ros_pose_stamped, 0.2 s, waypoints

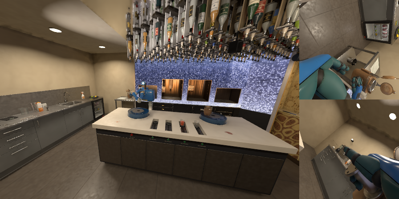R 548 -69 1133, 48 33 -81, 57 59 58, 0, tips 70 93 79, 22 51 91, 5 44 88. L 424 205 1329, 37 -91 20, -42 3 91, 96, tips 15 12 123, 21 -106 124, 4 -106 125. Base. Camera -637 2675 1786, 20 -95 -24, -98 -21 2
right_pose: {position: {x: 0.5481, y: -0.0688, z: 1.1333}, orientation: {x: 0.374, y: 0.875, z: 0.259, w: 0.164}}
right_gripper: {position: 0.0000}
right_thumb: {thumb_x: 0.0703, thumb_y: 0.0928, thumb_z: 0.0788}
right_index: {index_x: 0.0217, index_y: 0.0508, index_z: 0.0907}
right_middle: {middle_x: 0.0051, middle_y: 0.0440, middle_z: 0.0876}
left_pose: {position: {x: 0.4236, y: 0.2048, z: 1.3287}, orientation: {x: 0.634, y: -0.003, z: 0.292, w: 0.717}}
left_gripper: {position: 0.0960}
left_thumb: {thumb_x: 0.0152, thumb_y: 0.0120, thumb_z: 0.1231}
left_index: {index_x: 0.0212, index_y: -0.1056, index_z: 0.1242}
left_middle: {middle_x: 0.0041, middle_y: -0.1062, middle_z: 0.1253}
base: {forward: 0.0000, left: 0.0000, turn_left: 0.000}

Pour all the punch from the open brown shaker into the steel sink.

right_pose: {position: {x: 0.5447, y: -0.0692, z: 1.1369}, orientation: {x: 0.371, y: 0.876, z: 0.255, w: 0.175}}
right_thumb: {thumb_x: 0.0646, thumb_y: 0.0957, thumb_z: 0.0796}
right_index: {index_x: 0.0217, index_y: 0.0489, index_z: 0.0853}
right_middle: {middle_x: 0.0052, middle_y: 0.0430, middle_z: 0.0812}
left_pose: {position: {x: 0.4198, y: 0.2051, z: 1.3300}, orientation: {x: 0.633, y: -0.003, z: 0.292, w: 0.716}}
base: {forward: 0.0033, left: 0.0000, turn_left: 0.000}
